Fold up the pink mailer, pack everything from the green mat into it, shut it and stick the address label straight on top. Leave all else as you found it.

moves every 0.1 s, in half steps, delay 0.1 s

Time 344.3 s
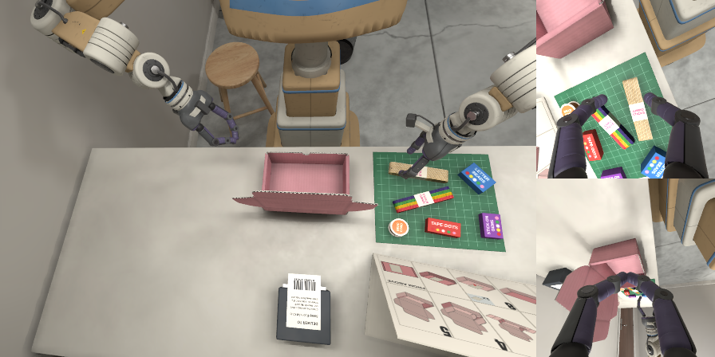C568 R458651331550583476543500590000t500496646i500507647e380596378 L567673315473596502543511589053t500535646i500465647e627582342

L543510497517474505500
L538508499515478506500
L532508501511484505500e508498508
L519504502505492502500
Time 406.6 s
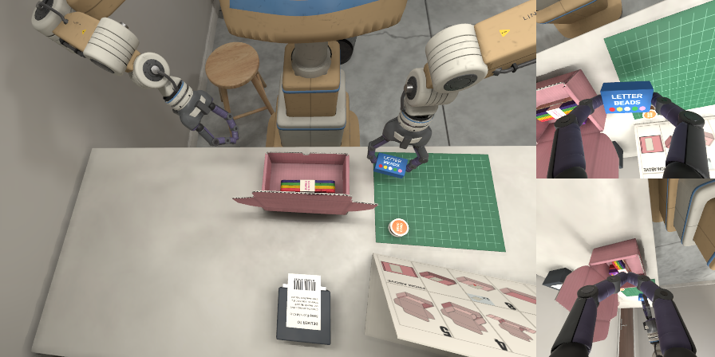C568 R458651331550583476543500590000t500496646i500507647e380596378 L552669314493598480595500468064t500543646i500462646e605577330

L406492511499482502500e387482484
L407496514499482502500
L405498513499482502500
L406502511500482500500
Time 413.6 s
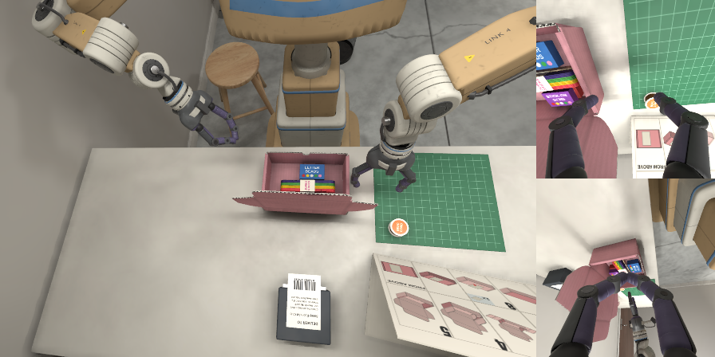C568 R458651331550583476543500590000t500496646i500507647e380596378 L547670298496598480598500482082t500550646i500451647e595576327

L554520436498510499500
L543522440498506499500
L529520443498504499500
L516518453
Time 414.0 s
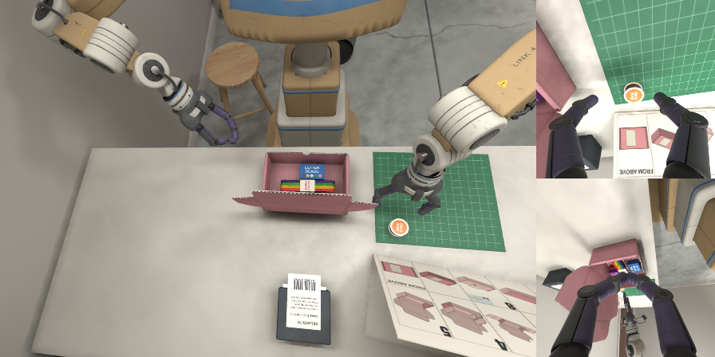C568 R458652331550583476543500590000t500496646i500507647e380596378 L558675285496598480597500476082t500550646i500451647e599578328

L508508473
hold
hold
hold
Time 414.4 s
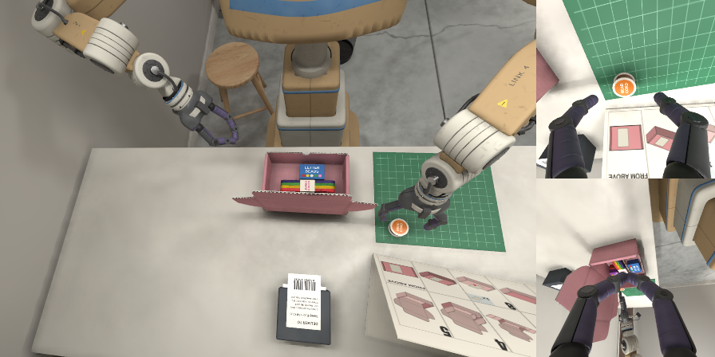C568 R458652331550583476543500590000t500496646i500507647e380596378 L560678279495598480597499475082t500550646i500451647e596581328

hold
L499508502t500494500i500505500
L497520501
L495536502499500502500i500505500
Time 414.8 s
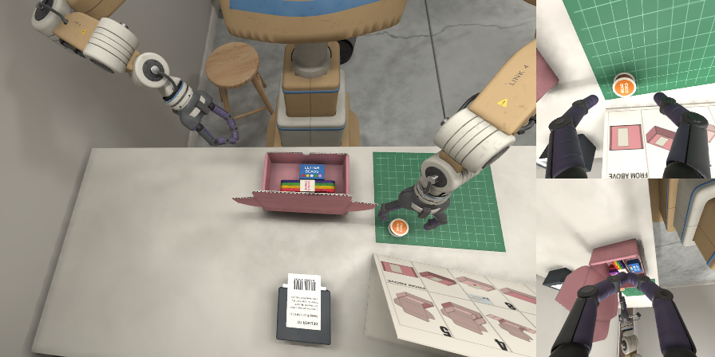C568 R458651331550583476543500590000t500496646i500507647e380596378 L560678279495598480597499475080t500549646i500452647e596581327

L494546504i500505500
L496544505i500505500
L498532504t500498500i500504500
L499516502t500495500i500503500
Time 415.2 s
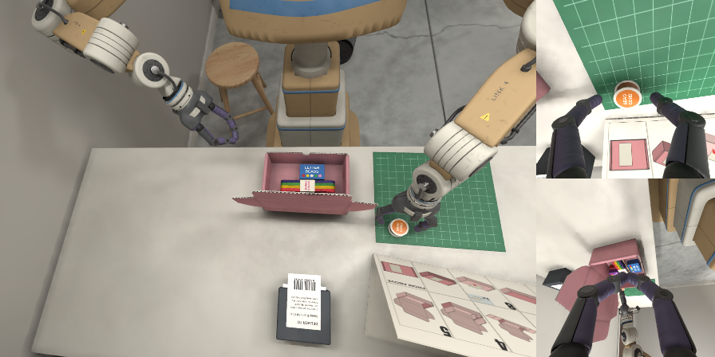C568 R458652331550583476543500590000t500496646i500507647e380596378 L559687279495598480597500475070t500544646i500458647e593587328

Lt500496500i500506500
Lt500488498i500518497
Lt500499500i500499500
Lt500496500i500503500
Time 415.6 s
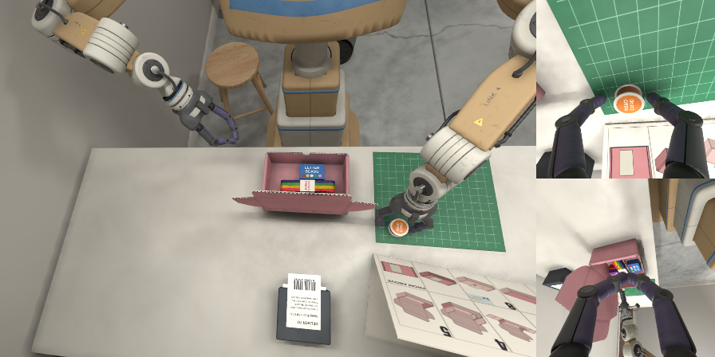C568 R458651331550583476543500590000t500496646i500507647e380596378 L558689279495598480597500475055t500538646i500466646e592589328

Lt500496501i500503501
Lt500495500i500504500
Lt500495500i500505500
Lt500495500i500504500
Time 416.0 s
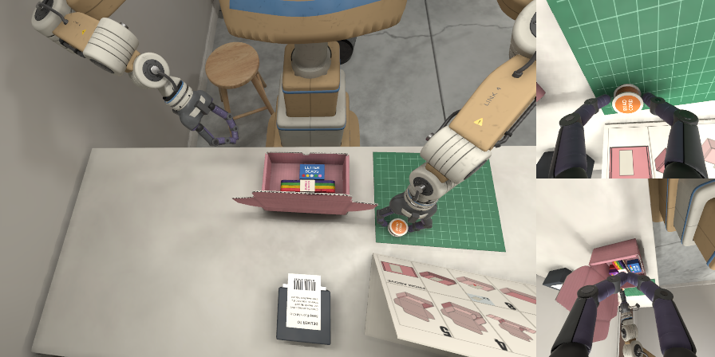C568 R458652331550583476543500590000t500496646i500507647e380596378 L559689278495598480597500475045t500532646i500471646e592589328

Li500504500
Lt500499500i500501500
Lt500495499i500508498
Lt500490497i500516495
Lt500487496i500520494
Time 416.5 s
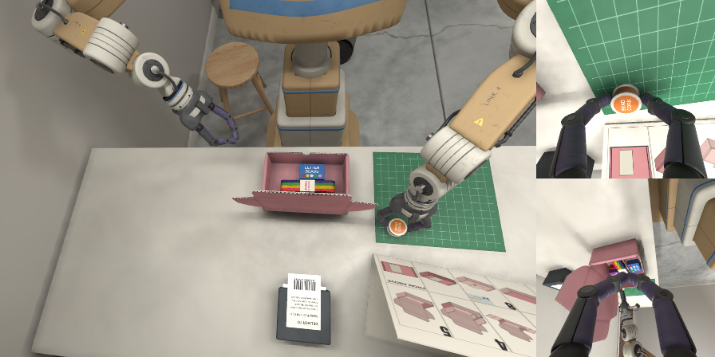C568 R458651331550583476543500590000t500496646i500507647e380596378 L559689279495598480597500475040t500529646i500472646e592589328

hold
L503494503t500487496i500519494
L504476506
L504456511
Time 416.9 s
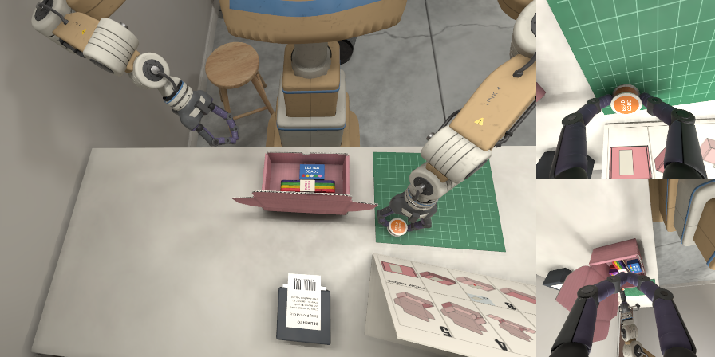C568 R458652331550583476543500590000t500496646i500507647e380596378 L559689279495598480597500475038t500528645i500474646e592589328

L498442521
L494442534e521456502
L486442548500498500500
L478450556
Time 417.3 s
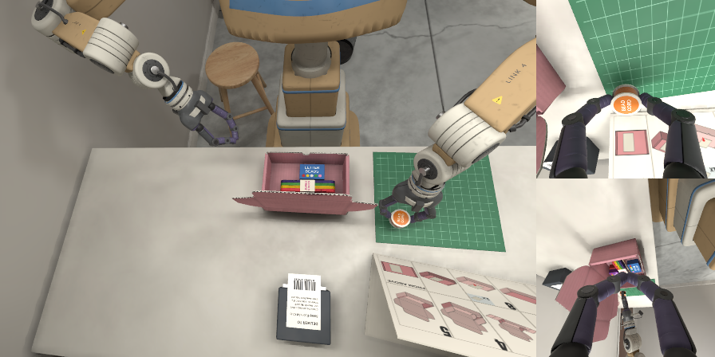C568 R458651331550583476543500590000t500496646i500507647e380596378 L558678283495598479597500475038t500528645i500474646e597582328

L467460562502494501500
L457468564502492501500
L444478563502490501500
L435484559502492501500
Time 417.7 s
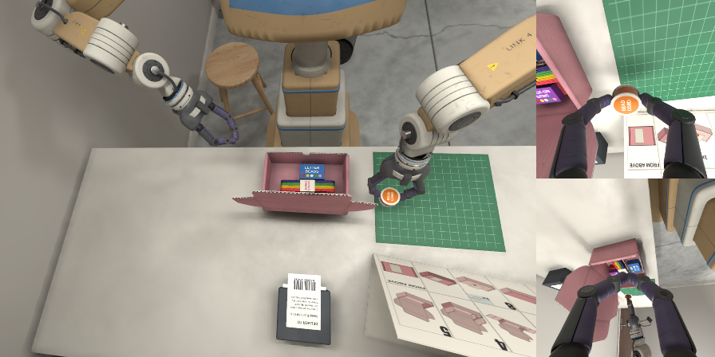C568 R458652331550583476543500590000t500496646i500507647e380596378 L550670295495598479598500480037t500528645i500474646e599576328

Re502500495 L428488556502492501500e434494491
L422490553501492498500
L423492547501492498500
L421494546500492500500
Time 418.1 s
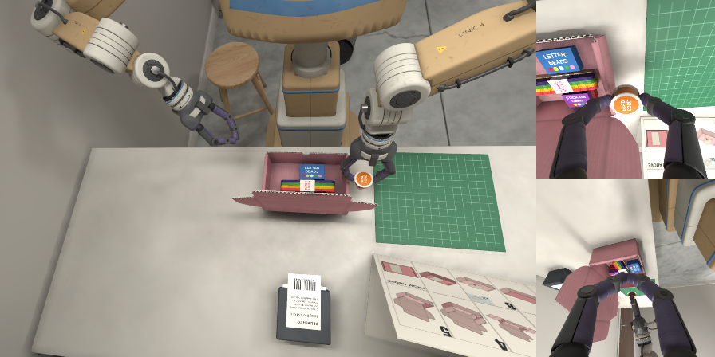C568 R458652331550583476543500590000t500496646i500507647e380596378 L535669306497598479599500486037t500528645i500474646e587575326

L420498544502492501500
L421502540502494501500
L424506534499496502500
L431512529499496502500
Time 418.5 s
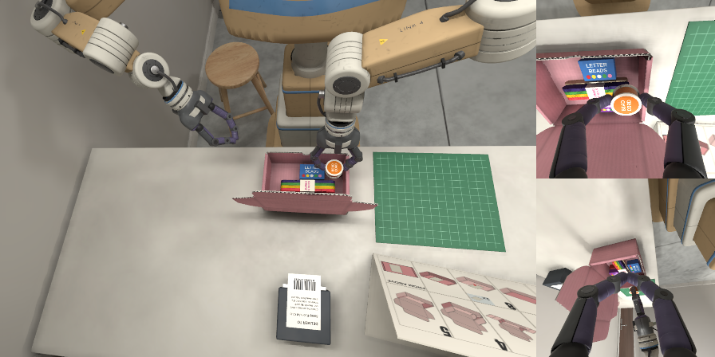C568 R458652331550583476543500590000t500496646i500507647e380596377 L518669314498598480600500491037t500528645i500474646e570577327

L440516522
L452518516
L472512510
hold
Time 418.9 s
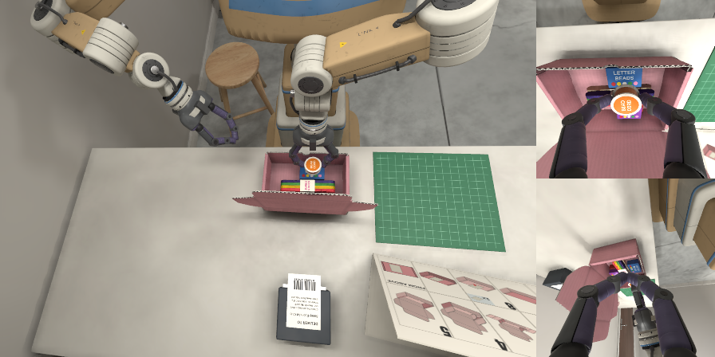C568 R458652331550583476543500590000t500496646i500507647e380596377 L506673318498598480600500492037t500528645i500474646e557581331

hold
hold
L502504501
L504516502
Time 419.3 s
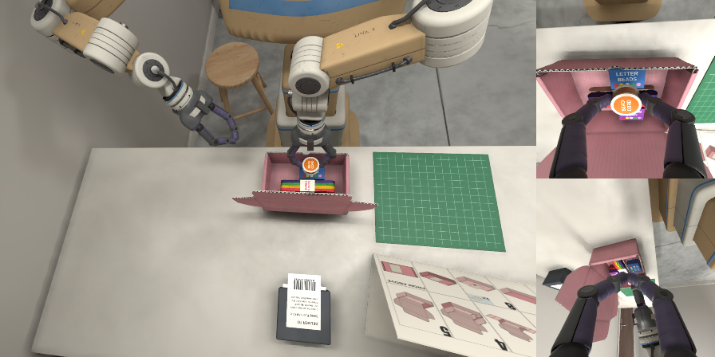C568 R458651331550583476543500590000t500496646i500507647e380596377 L506673318498598479600501492037t500528645i500474646e556582331

L504528502
L504534502498500499500
L504532500e491516505
L504522502
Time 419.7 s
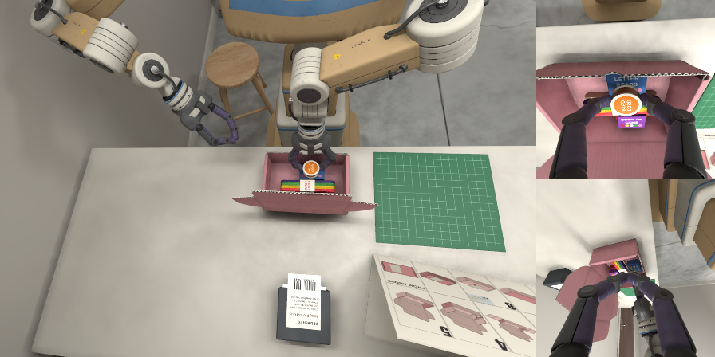C568 R458652331550583476543500590000t500496646i500507647e380596377 L506679318499598479600500492037t500528645i500474646e555585332

L504510500
hold
hold
L503498503
hold
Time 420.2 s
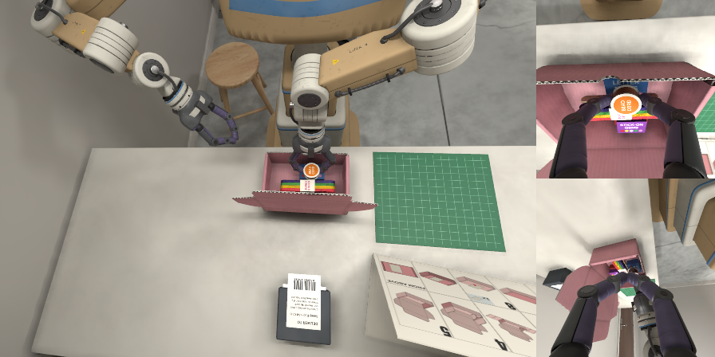C568 R458651331550583476543500590000t500496646i500507647e380596377 L506682318498598479600500492037t500528645i500474646e554587332

hold
L501500503
L501504503
L503508503
L503508503
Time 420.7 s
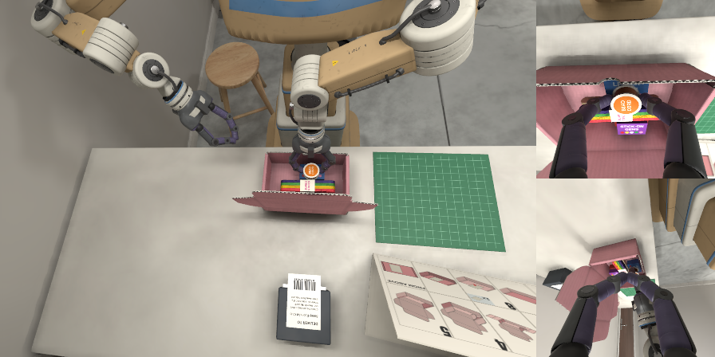C568 R458652331550583476543500590000t500496646i500507647e380596377 L506683318498598479600500492037t500528645i500474646e554587332

L504508502
L502504501
L501496503
hold
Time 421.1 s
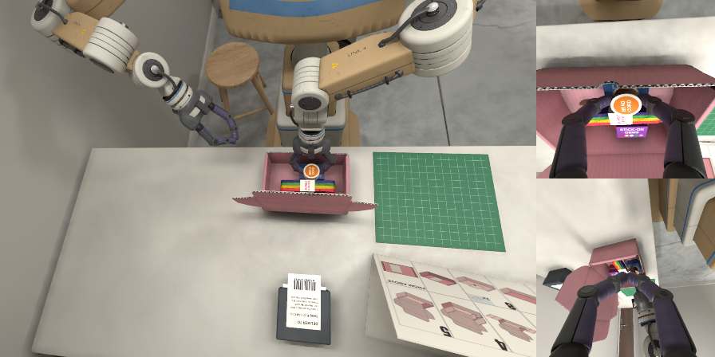C568 R458651331550583476543500590000t500496646i500507647e380596377 L506684318498598479600500492037t500528645i500474646e554588332

hold
L504498502
hold
hold
R502494496499498502500 Lt500490498i500516496
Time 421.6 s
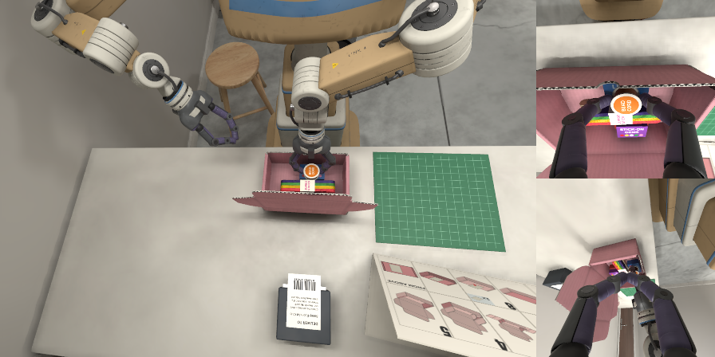C568 R458652331550583476543500590000t500496646i500507647e380596377 L506684318498598479600500492037t500528645i500474646e554588332

R503490488501496503500t500502497i500491494 Lt500496499i500506499
R505486485503494503500t500484500i500511499 Lt500501500i500499500
R505486483504492506500t500473501i500527500 L502494501t500503500i500497500
R504484480504492506500t500471501i500529501 L504476502t500505500i500496500
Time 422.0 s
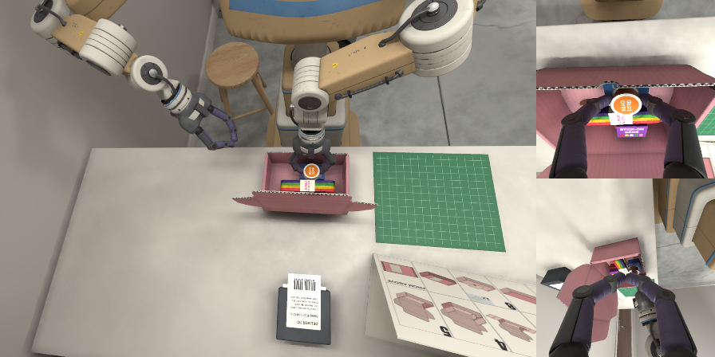C568 R458650328550584479540500592006t500487645i500510645e381595375 L506684318498598479600500492041t500529646i500472646e554588332

R505482478504492506500t500482500i500520501e519480467 L504454500t500511500i500489500
R504482480502492505500 L509440500t500508500
R506482481501492507500e518474469 L511436500500502500500
R508482482504492506500 L518440499499514502500
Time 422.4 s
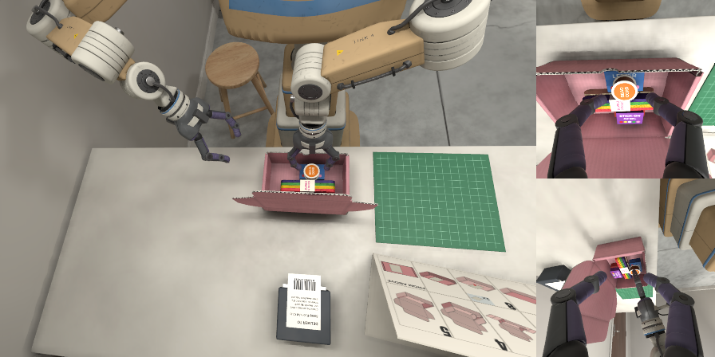C568 R459647323548586484534499594054t500464646i500535647e385592368 L507675318498598478600500492059t500539646i500463646e556583331

R507480479504492506500 L524446495501528503500
R506482476504492506500e524474471 L528456490501534503500
R506482476502490505500 L532462488501536503500
R506484476502492505500e525472472 L532464486500534504500
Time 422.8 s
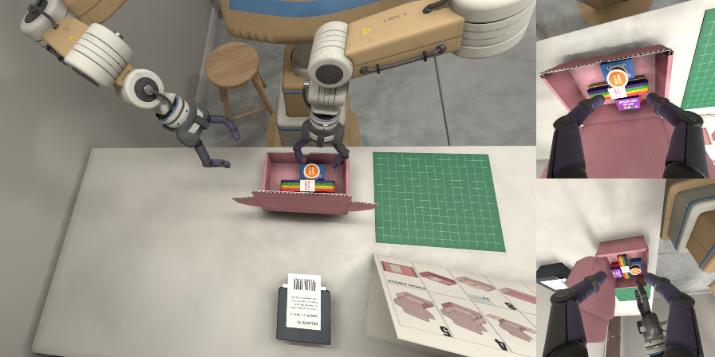C568 R459644319545589489529497596055t500464646i500535647e389587362 L512665316492598479596502474061t500539646i500461646e564575328

R508488477503492508500 L533464488500534504500
R510486476501492507500e531468470 L533462488500534504500
R512486477502492505500 L533464488501536503500
R512486477502494505500 L532462488501536503500
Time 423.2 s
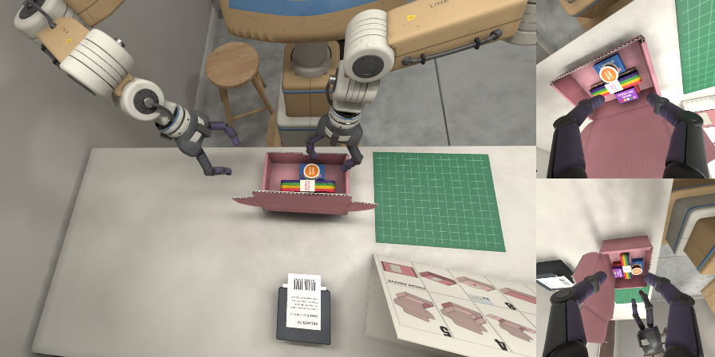C568 R461642313542591493523497597055t500464646i500535647e395581356 L518658313485597482587505451061t500539646i500461646e577570327

R513488480502494505500e535472476 L530464487501534503500
R511490479502494505500 L528466486498534504500
R510488476502494505500 L527466483498536504500e541478507
R510486476502492505500 L524468480500534504500
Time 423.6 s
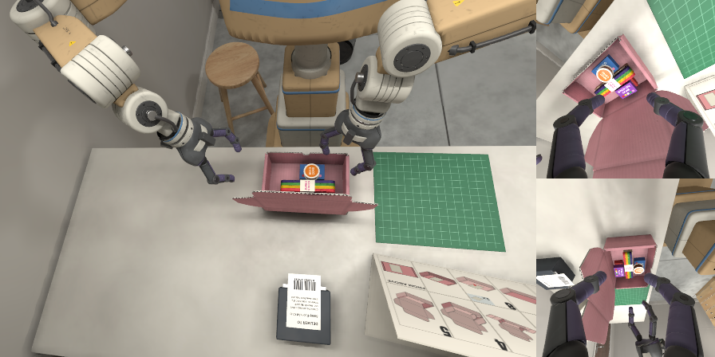C568 R463640308539592497519495598055t500464646i500535647e401576352 L523651310479597486572506431062t500539646i500461646e587566328

R511488479502492505500e543470477 L521474476501534503500
R512490477502492505500 L524480475501534503500
R511490474502494505500 L523478473498536504500
R510492476502494505500e554474480 L523476473498534504500
